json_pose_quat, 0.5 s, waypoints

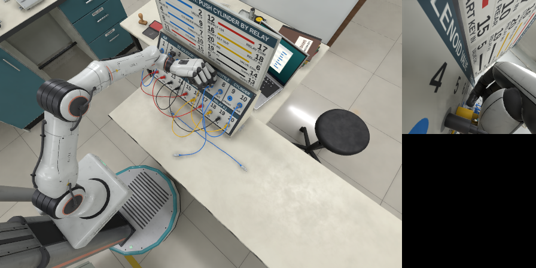R 779 -93 171, 6 -71 -70, 44 -61 66, 0, tips 23 54 155, 26 80 157, 9 64 89, -15 61 79, -31 59 72. Base. Camera 385 -414 892, 24 26 -93, 65 -76 -5
{"arm": {"position": [0.779, -0.093, 0.171], "rotation": [0.382, 0.895, 0.223, -0.060], "gripper": 0.000, "thumb": [0.023, 0.054, 0.155], "index": [0.026, 0.080, 0.157], "middle": [0.009, 0.064, 0.089], "ring": [-0.015, 0.061, 0.079], "little": [-0.031, 0.059, 0.072]}, "base": [0.000, 0.000, 0.000]}

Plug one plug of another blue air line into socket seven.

{"arm": {"position": [0.778, -0.092, 0.171], "rotation": [0.382, 0.895, 0.221, -0.062], "gripper": 0.010, "thumb": [0.025, 0.044, 0.155], "index": [0.025, 0.089, 0.156], "middle": [0.009, 0.062, 0.104], "ring": [-0.014, 0.056, 0.093], "little": [-0.031, 0.057, 0.081]}}
